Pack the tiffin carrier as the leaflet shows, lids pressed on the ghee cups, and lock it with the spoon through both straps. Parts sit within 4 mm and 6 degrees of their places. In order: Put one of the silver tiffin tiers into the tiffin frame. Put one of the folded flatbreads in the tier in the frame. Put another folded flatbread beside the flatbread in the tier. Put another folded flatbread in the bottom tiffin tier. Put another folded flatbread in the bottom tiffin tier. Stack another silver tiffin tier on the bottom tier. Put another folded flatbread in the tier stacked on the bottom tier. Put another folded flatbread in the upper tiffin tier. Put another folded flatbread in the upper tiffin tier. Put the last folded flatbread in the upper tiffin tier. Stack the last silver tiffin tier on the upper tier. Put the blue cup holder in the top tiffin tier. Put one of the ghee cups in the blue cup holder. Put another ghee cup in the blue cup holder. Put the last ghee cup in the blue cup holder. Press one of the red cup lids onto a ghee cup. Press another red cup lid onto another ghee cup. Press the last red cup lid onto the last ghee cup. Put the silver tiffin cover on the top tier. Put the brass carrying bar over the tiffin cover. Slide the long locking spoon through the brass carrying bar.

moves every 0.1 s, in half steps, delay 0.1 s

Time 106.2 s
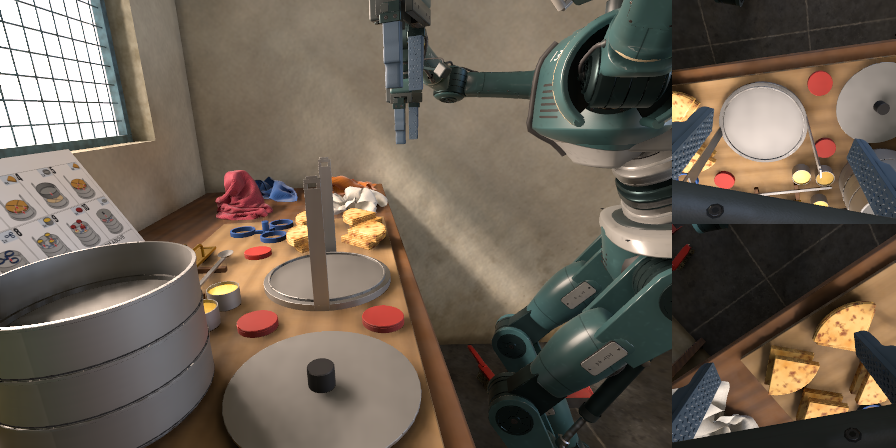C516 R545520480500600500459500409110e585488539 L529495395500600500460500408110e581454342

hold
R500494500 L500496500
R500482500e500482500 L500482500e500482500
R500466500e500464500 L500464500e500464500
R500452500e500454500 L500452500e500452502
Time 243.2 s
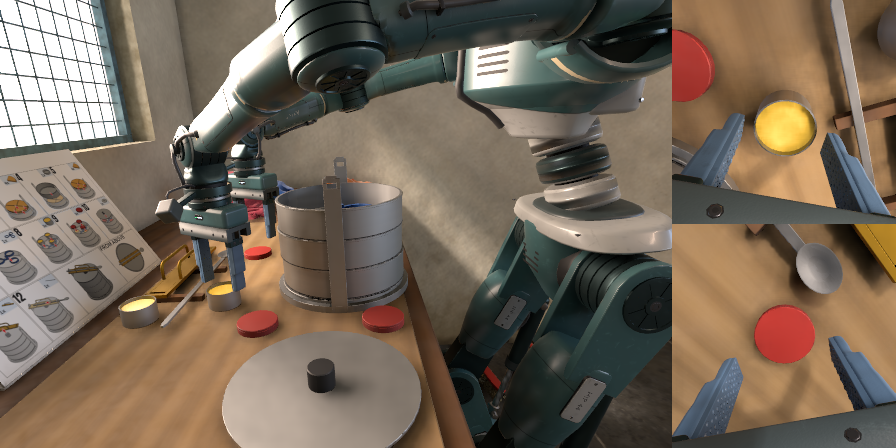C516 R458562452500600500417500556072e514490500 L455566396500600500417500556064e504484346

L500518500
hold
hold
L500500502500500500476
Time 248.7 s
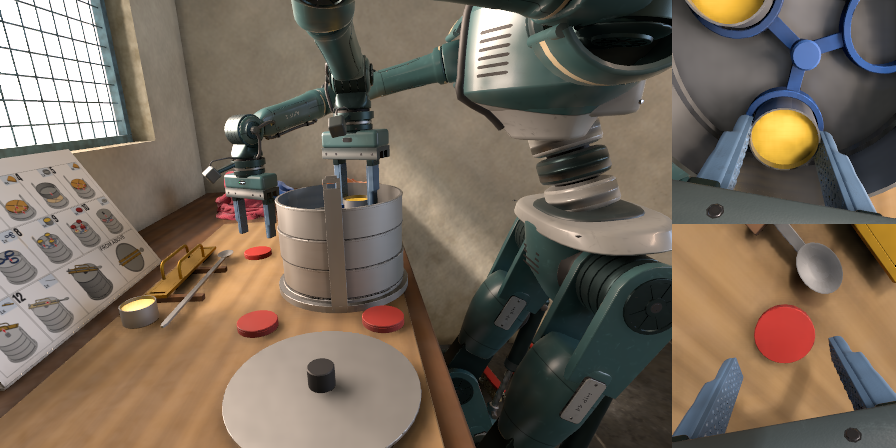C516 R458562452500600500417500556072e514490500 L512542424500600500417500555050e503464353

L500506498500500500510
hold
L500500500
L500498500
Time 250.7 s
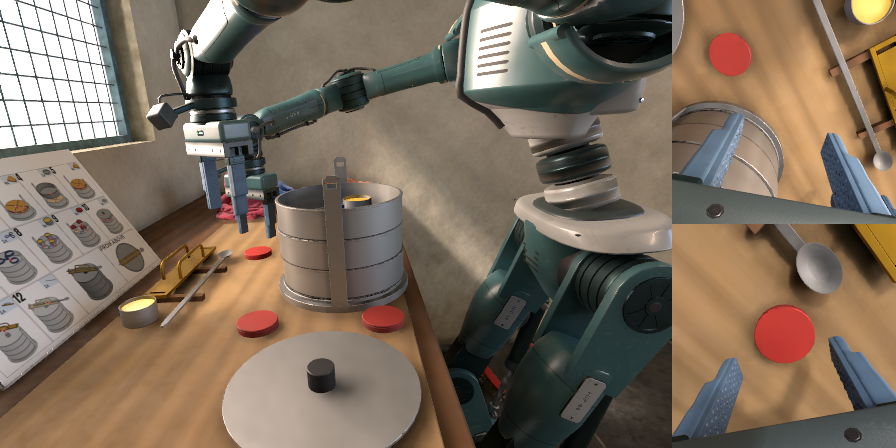C516 R458562452500600500417500556072e514490500 L458536395500600500429500571064e506467338

L420590460500508502500
L432586467500508502500
L453568478
L473548489
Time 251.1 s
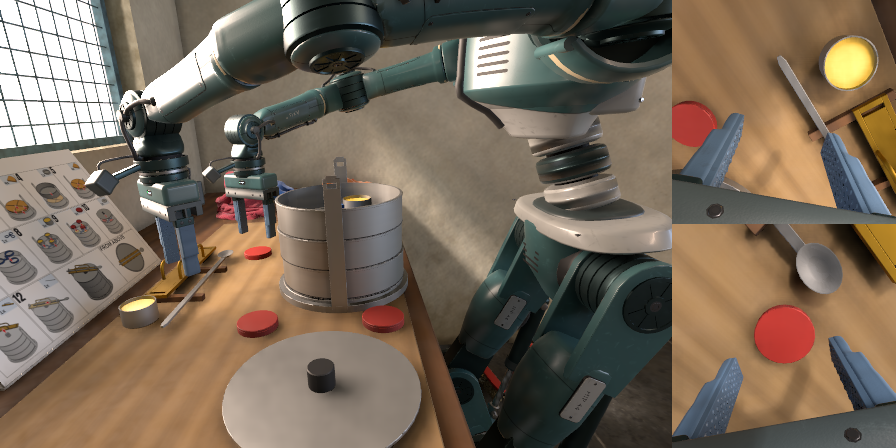C516 R458562452500600500417500556072e514490500 L443554386501600501433500575064e504480346

L488528499498502502500
L496516502
hold
hold
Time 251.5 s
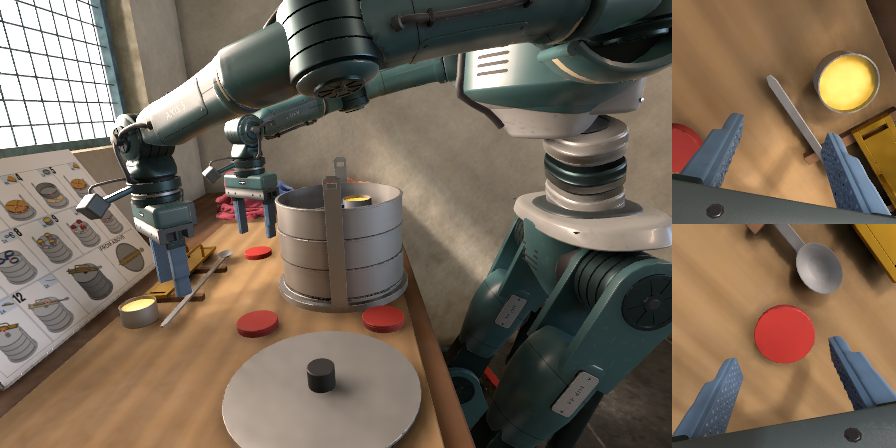C516 R458562452500600500417500556072e514490500 L440560385500600500434500575064e503485350

hold
B504500500
B516499500
B531499500
B540499500
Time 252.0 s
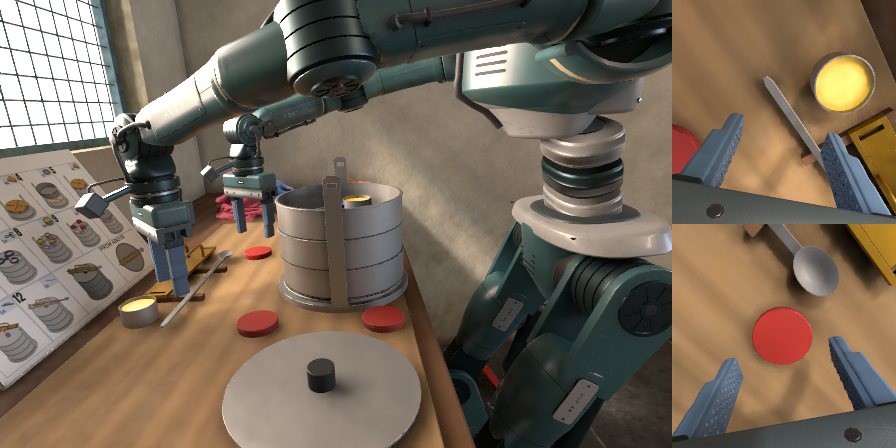C516 R456561452500600500417500556072e511490500 L439559386499600500434500575064e501485351

B537500500
L502500500 B523500500
hold
hold
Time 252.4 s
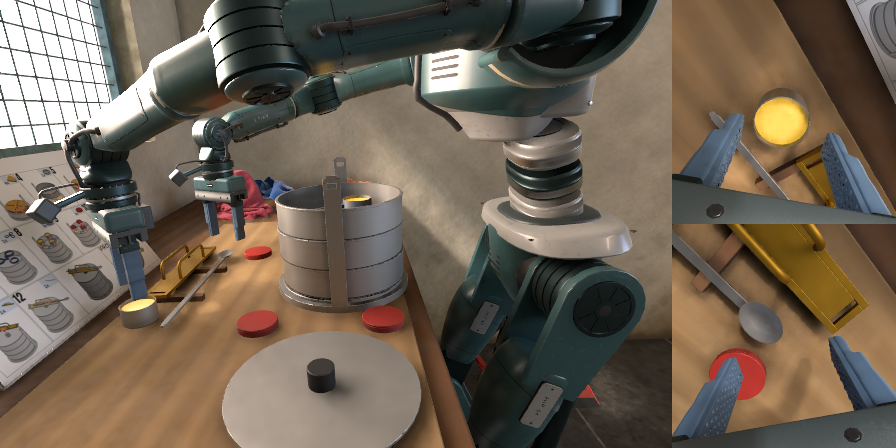C516 R440562453500600500417500556072e497490501 L423560387500600500434500575064e487485352

hold
hold
hold
hold
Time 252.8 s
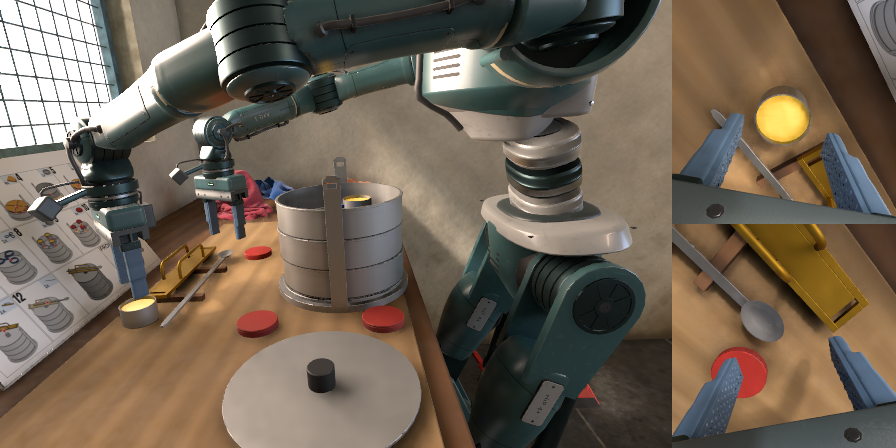C516 R441562453500600500417500556072e497490501 L424560387500600500434500575064e487485351

hold
L502512502
L502526502
L502538498
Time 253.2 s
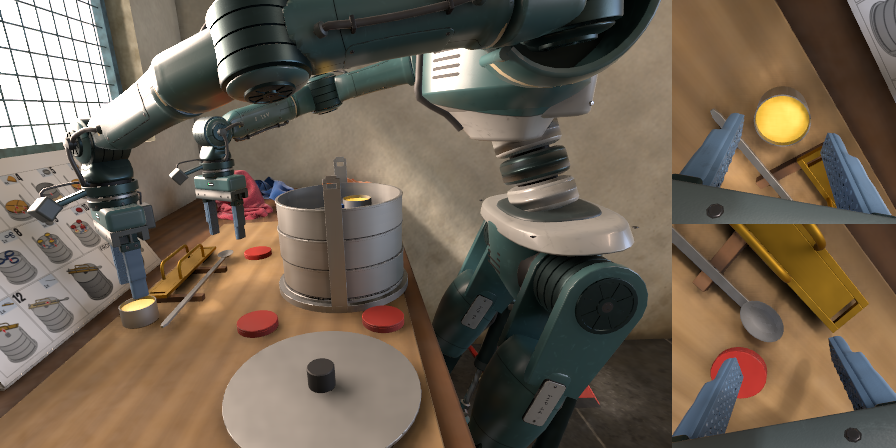C516 R441562453500600500417500556072e497490501 L424561387500600500434500575064e487486352

L502540496
L502532498
L500518500500500500476
L498506500
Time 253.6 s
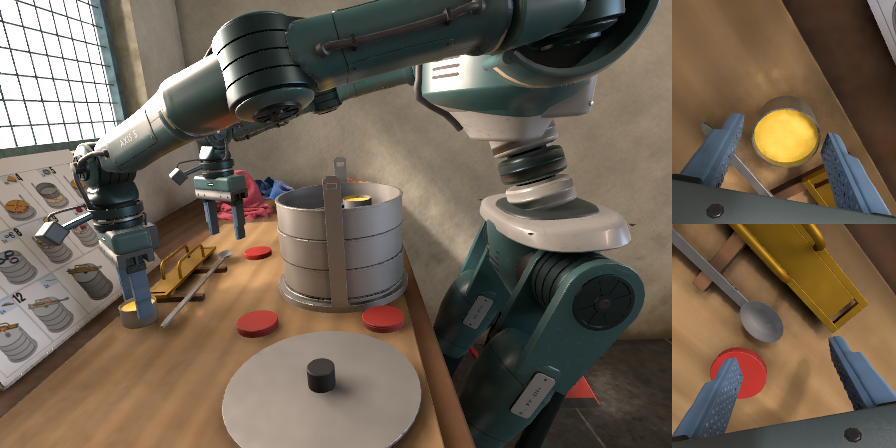C516 R441562453500600500417500556072e497490501 L425568386500600500434500575064e488490353

hold
L500500500
hold
L502492500
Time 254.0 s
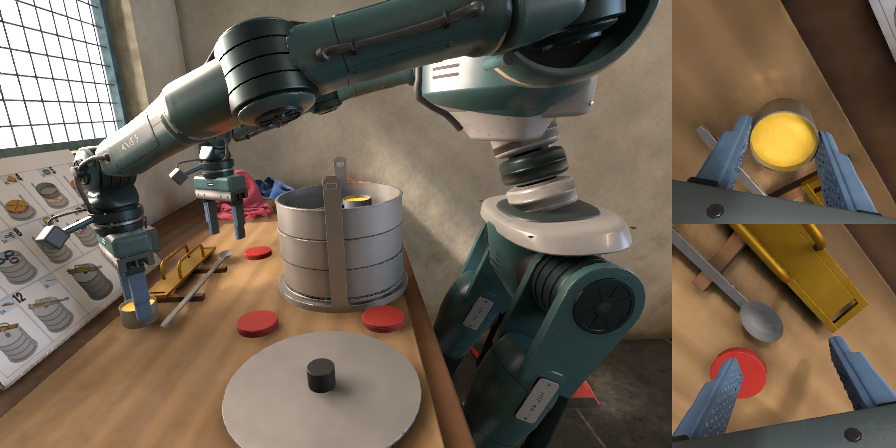C516 R441562453500600500417500556072e497490501 L424569386500600500434500575051e488491354

L504480502
L518458509502506500500
L539438518502512500500
L561424525500520500500e505438440
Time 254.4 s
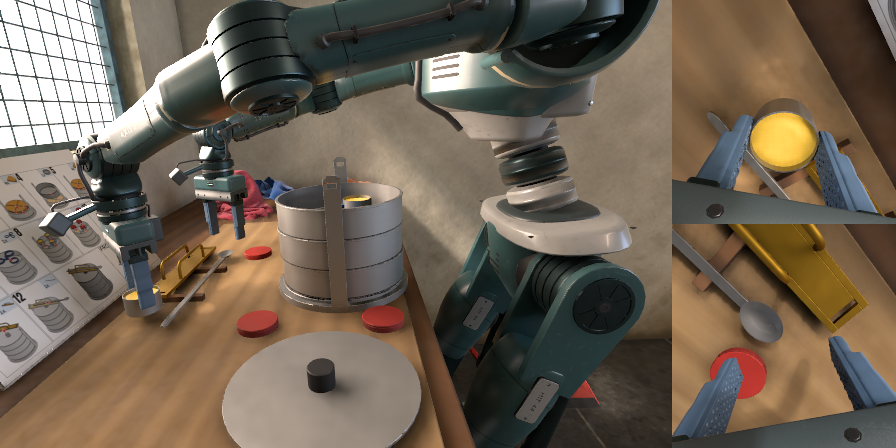C516 R441562453500600500417500556072e497490501 L427563388500600500436499577051e488488350

L574424528500524500500
L563440523500522498500
L543460514500516498500
L522482507
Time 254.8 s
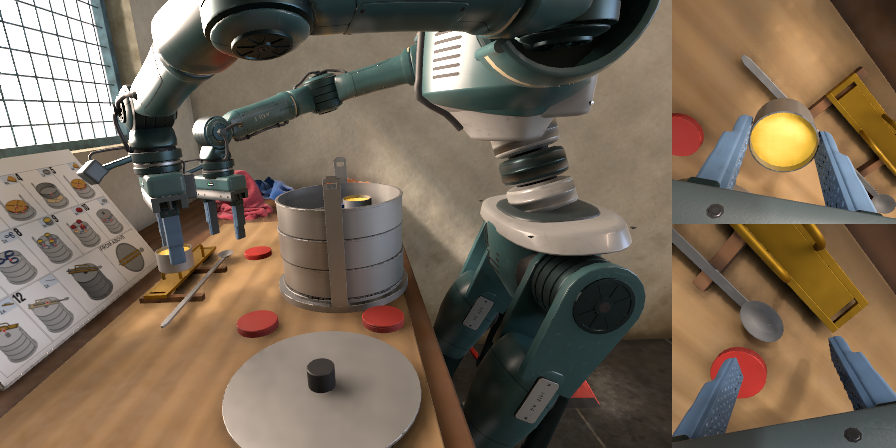C516 R441562453500600500417500556072e497490501 L440549393499600500449499586051e489477339

L508494504
hold
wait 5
L498500500
hold
